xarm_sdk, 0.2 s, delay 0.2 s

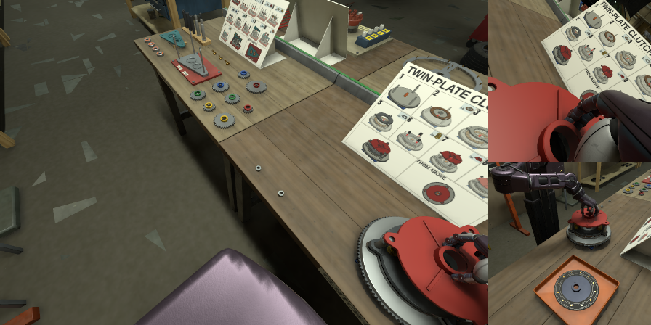R 460 -164 995, -1 3 -100, 89 46 0, 47, tips 12 8 105, 19 68 106, 5 67 105, -9 36 47, -18 35 43. Base. Head 50 55. Camera 98 52 1427, 37 44 -82, 77 -64 0
arm.set_servo_cartesian([459.8, -163.6, 994.8, 179.7, -2.0, 117.3])
arm.set_gripper_position(493)
arm.move_thumb(11.7, 8.0, 104.5)
arm.move_index(19.3, 67.5, 105.8)
arm.move_middle(4.7, 67.1, 105.1)
arm.move_ring(-8.6, 35.9, 47.0)
arm.move_little(-18.2, 35.1, 42.8)
base.move(0.0, 0.0, 0.0)
head.move(50.0, 54.9)

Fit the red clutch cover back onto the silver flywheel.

arm.set_servo_cartesian([458.9, -163.8, 993.3, 179.7, -2.0, 117.2])
arm.set_gripper_position(336)
arm.move_thumb(14.2, 40.0, 97.5)
arm.move_index(17.3, 50.7, 102.9)
arm.move_middle(5.7, 51.4, 101.2)
arm.move_ring(-8.7, 36.1, 46.9)
arm.move_little(-17.9, 35.1, 42.6)
base.move(0.0, -0.1, 0.0)
